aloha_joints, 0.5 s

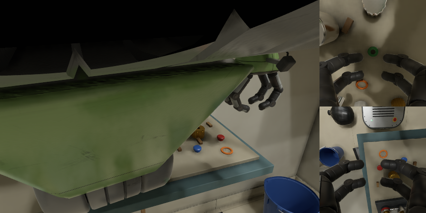R joints -18 -58 84 87 119 149 47, 325 -119 137, 0 0 -100, 0 100 0, 26, tips 19 -21 131, 18 21 131, -18 21 130, -18 -21 130. L joints 9 -27 53 78 48 -132 -15, 410 247 32, -1 0 -100, -57 82 0, 32, tips 18 24 131, 18 -24 131, -18 -24 131, -18 24 130. Torso joints 802. Base. Camera -35 187 336, 89 -21 -41, -24 -97 -3
[0.150, -0.474, 0.931, 1.362, 0.842, -2.301, -0.269, 0.25, 0.018, 0.024, 0.131, 0.018, -0.024, 0.131, -0.018, -0.024, 0.131, -0.018, 0.024, 0.130, -0.313, -1.017, 1.461, 1.525, 2.079, 2.597, 0.824, 0.21, 0.019, -0.021, 0.131, 0.018, 0.021, 0.131, -0.018, 0.021, 0.130, -0.018, -0.021, 0.130, 0.802, 0.000, 0.000, 0.000]

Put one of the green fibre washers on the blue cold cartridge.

[0.149, -0.450, 0.865, 1.353, 0.785, -2.214, -0.325, 0.25, 0.018, 0.024, 0.131, 0.018, -0.023, 0.131, -0.018, -0.023, 0.131, -0.018, 0.023, 0.131, -0.313, -1.017, 1.461, 1.526, 2.080, 2.597, 0.824, 0.21, 0.019, -0.022, 0.131, 0.018, 0.022, 0.131, -0.018, 0.021, 0.130, -0.018, -0.021, 0.130, 0.802, 0.000, 0.000, 0.000]
